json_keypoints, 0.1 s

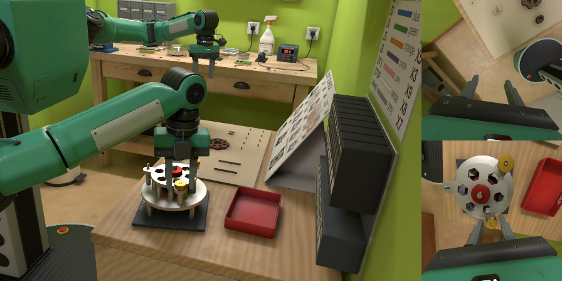R 588 -259 115, 0 -1 -100, 94 35 0, 37. L 470 429 184, 0 0 -100, -70 -71 0, 60. Camera 766 -878 503, -17 90 -41, 98 21 6
{"right": {"points": [587.5, -257.9, 234.9, 560.8, -269.0, 115.0, 614.2, -249.3, 114.8]}, "left": {"points": [470.5, 428.6, 303.8, 441.9, 400.2, 183.8, 498.5, 457.2, 183.7]}}

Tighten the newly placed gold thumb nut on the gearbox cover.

{"right": {"points": [587.4, -258.2, 234.9, 562.6, -273.5, 115.1, 612.3, -245.7, 114.8]}, "left": {"points": [470.6, 428.7, 303.7, 441.9, 400.3, 183.8, 498.6, 457.3, 183.7]}}
